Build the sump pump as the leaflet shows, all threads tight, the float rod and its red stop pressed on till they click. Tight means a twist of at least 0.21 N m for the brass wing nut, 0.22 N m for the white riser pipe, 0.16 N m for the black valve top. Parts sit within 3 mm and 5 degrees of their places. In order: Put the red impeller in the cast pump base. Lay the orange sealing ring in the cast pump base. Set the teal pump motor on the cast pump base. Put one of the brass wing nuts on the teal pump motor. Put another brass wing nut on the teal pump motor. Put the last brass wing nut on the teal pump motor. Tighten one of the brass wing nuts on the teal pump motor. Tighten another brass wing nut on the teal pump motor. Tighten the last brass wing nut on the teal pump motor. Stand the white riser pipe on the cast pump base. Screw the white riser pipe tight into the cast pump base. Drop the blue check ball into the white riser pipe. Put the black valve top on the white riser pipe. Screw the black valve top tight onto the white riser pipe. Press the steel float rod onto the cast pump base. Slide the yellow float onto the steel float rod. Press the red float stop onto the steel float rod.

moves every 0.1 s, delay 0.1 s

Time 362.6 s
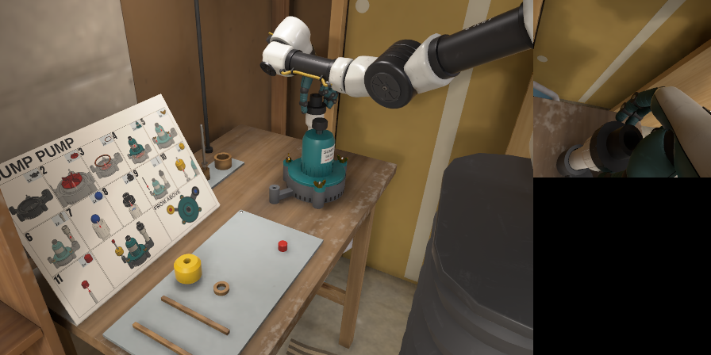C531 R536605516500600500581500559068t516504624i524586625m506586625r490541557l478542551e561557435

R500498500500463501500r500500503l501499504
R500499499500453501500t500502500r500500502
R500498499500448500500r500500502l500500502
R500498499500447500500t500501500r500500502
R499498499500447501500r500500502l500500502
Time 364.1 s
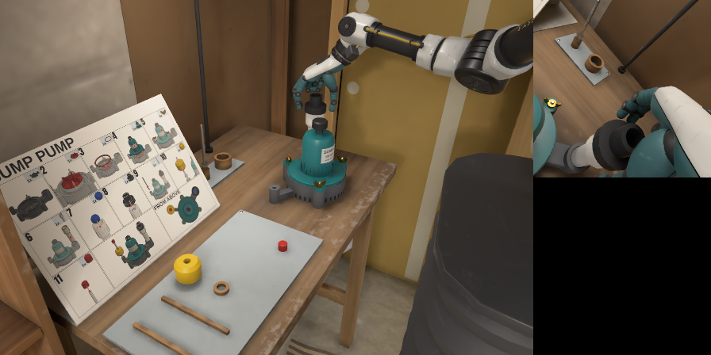C531 R535605516501600500402501518070t515504624i524589625m506589625r490540566l479540559e607556448

R500498498500469500500t500502500i500498500m500499500
R499498496500475500500t500512500i500488500m500488500
R499497496500484500500t500512500
R501497497500501500500t500506500i499497500m500498500
R502498499501517500500t501520497i499494499m500495498r500500498l500500498
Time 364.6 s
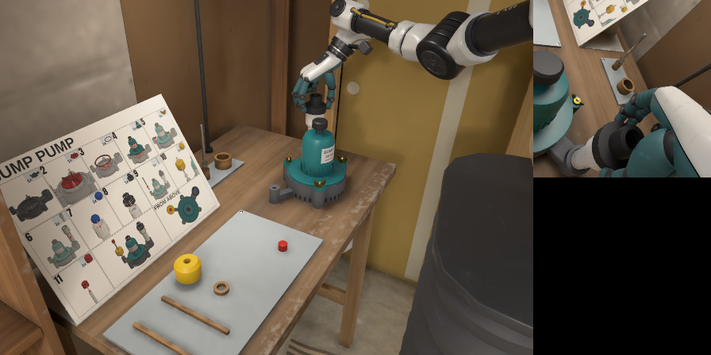C531 R534605516500600500403500477054t516511625i524579625m506580625r490540566l479540559e589549451

R502498498501526500500t502538491i498485498m500486496r500500497
R501497498500529500500t504546485i498478496m499481494r500500497l500500497
R500497498500534500500t504540488i498479496m499483495r500500497
R499497499500538500500i498477495m500480495r500500497l501501498
R499497499501540500500t504531492i498482497m500484497r500500497l501501498
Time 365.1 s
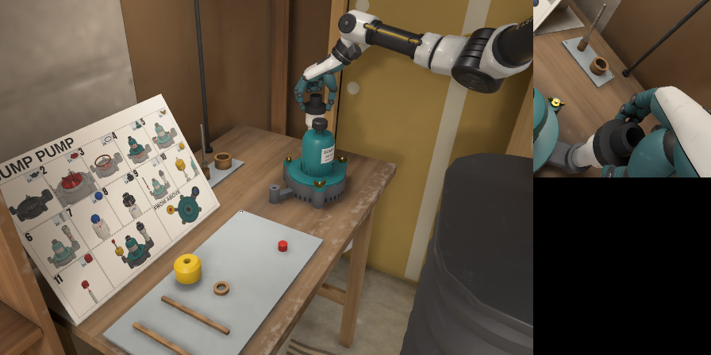C531 R535605516501600500403501525050t514515624i524580625m505580624r490540562l479540556e605555449

R499498499500540500500t503524495i498486498m500488498r500501497l500501498
R500498499500541500500t502518497i498490499m500492499l500500498
R501498500500544500500t502512498i499493499m501495499r500501497l500500498
R501498500501549500500t502509499i499494499m501496499l500501498
R501498499501553500500r500501498
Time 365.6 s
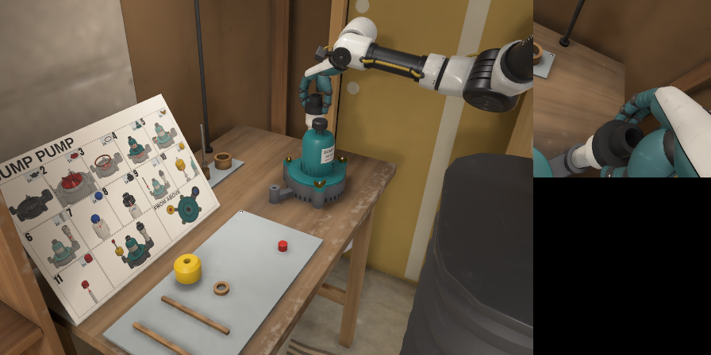C531 R535605516500600500443500582051t515513624i524580625m506579625r490541557l479541552e610563443

R501498499500554499500t501515498i498491499m500494499r500502499
R502498499500554499500t501523496i498488498m500491498
R502498499500554499500t502529494i498485498m499489497
R502498499500555499500
R502498498499554499500t501527495i499487498m500490498
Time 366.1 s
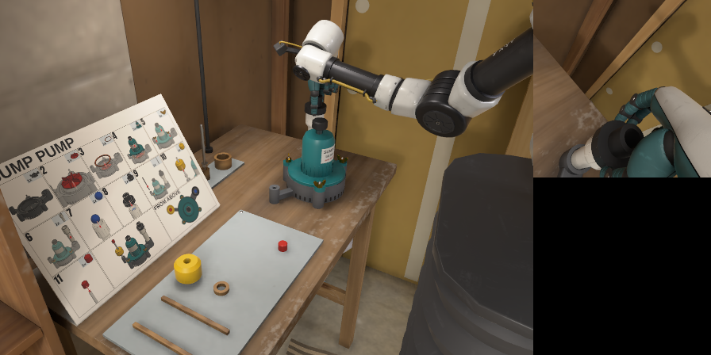C531 R535605516499600500531500595050t516513624i524578625m506578625r490543556l478542551e586571434

R503498498500546499500t501526495i499488498m500491498
R503498498500536499500t502525496i499489499m500492499
R503498498500529499500t502523497i498490499m500493499
R503498498499527499500t502522497i498491499m500494499l500500499
R503498498499520500500t502520497
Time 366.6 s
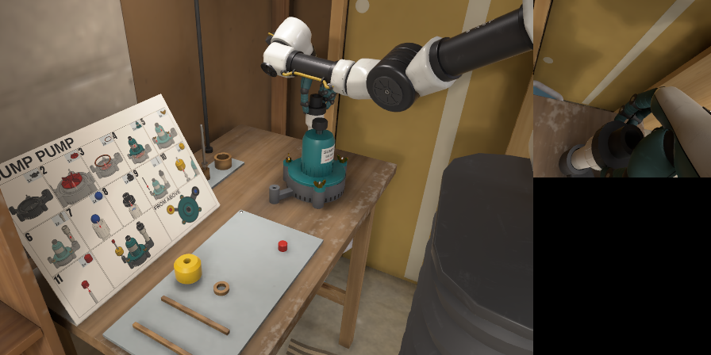C531 R535605516500600500584500555051t515512624i524578625m506578625r490543556l478542551e562558435

R503498497500510500500i499492499m501495499
Rt502520497
hold
Rt502521497i498491499m500494499
R502498498t501515498i499494499m500496499
R502498498499502500500t500504500i500498500m500499500
